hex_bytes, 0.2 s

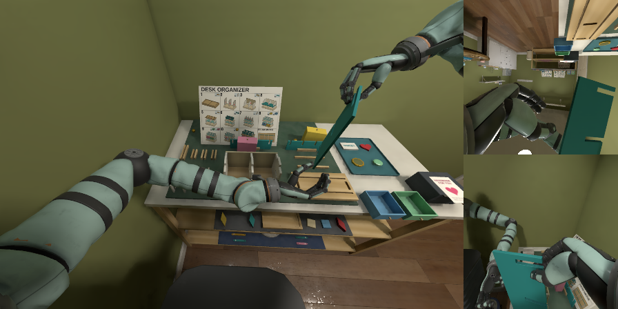R 283 180 340, -38 78 -50, -85 -8 52, 0, tips 12 32 104, 17 45 105, 3 45 105. L 226 336 247, 69 -51 52, -72 -39 57, 31, tips 13 -18 104, 18 -61 106, 3 -61 106. Base. Camera 1412, 0 74 68, 100 0 0

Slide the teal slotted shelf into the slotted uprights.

800800800800800800FFF80080080080080080080080080083A7FA82D6CC83F7239D0800800800800800800800800800800800800
